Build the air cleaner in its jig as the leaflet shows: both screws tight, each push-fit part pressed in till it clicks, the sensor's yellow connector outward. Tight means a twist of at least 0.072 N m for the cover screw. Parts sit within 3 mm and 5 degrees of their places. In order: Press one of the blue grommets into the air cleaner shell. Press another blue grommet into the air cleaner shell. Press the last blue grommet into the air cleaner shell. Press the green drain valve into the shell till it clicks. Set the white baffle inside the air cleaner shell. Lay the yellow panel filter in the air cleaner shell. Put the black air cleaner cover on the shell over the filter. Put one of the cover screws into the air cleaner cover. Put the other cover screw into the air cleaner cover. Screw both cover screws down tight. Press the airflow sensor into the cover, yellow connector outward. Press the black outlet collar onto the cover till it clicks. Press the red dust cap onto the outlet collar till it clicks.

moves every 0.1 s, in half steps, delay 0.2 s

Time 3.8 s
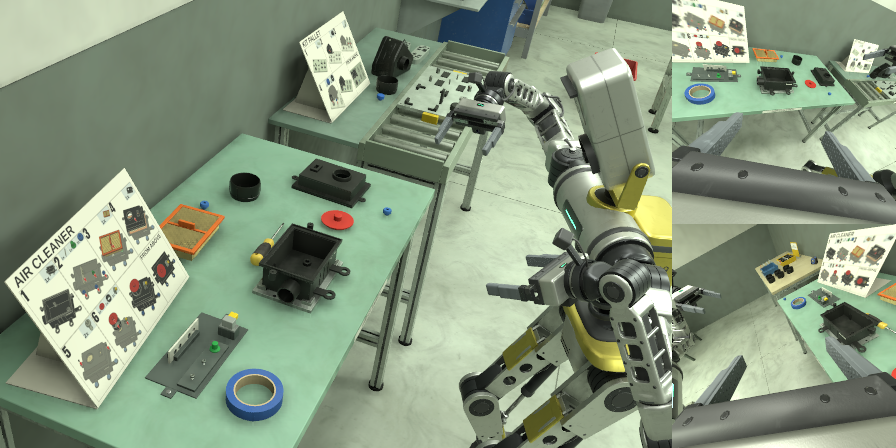C534 R591684611454543422419515556110e665694697 L598688499443550565572492569110e662721440

hold
B504500501
B514500503
B527500505
B540500508
B551501510
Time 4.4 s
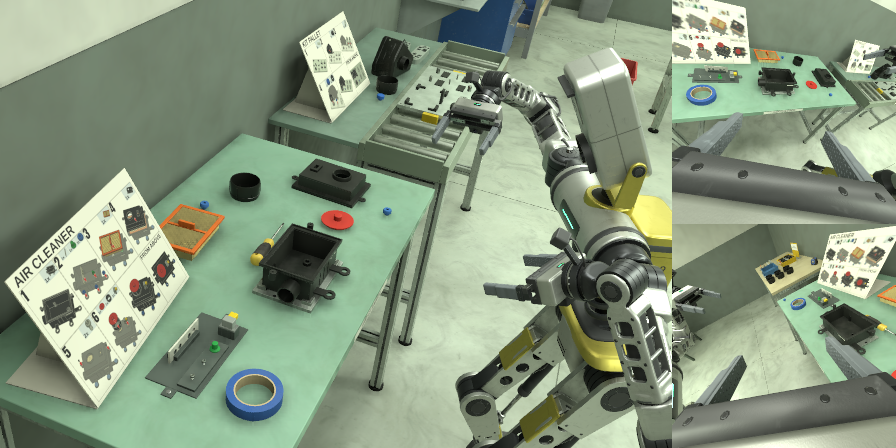C534 R588684611454543422418515556110e662694697 L595688498442550565572493569110e660720440

B558501512
B561501513
B562500513
B559500512
